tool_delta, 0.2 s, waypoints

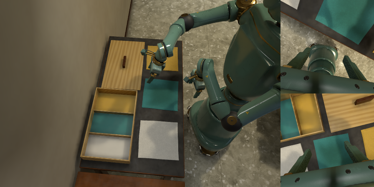R 53 937 684, -31 95 3, 10 0 100, 89. L 306 1028 643, -8 100 0, -16 -1 99, 89. Base. Camera 1958, 0 86 51, 100 0 0

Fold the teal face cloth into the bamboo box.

R500501501500500500492 L520509511498509507493
